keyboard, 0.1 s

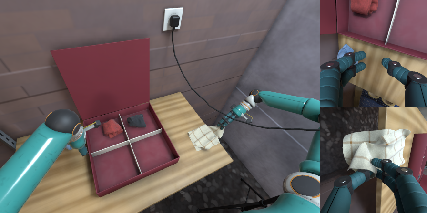R 394 686 477, -64 67 -38, -58 -74 -34, 0, tips 0 -5 146, 12 4 147, -12 5 147. L -251 552 281, -19 94 28, 52 34 -78, 29, tips 0 24 146, 12 -22 147, -12 -22 147. Base. Camera 1447, 6 75 65, 100 -8 0

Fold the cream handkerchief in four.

L> d17 r1 w1
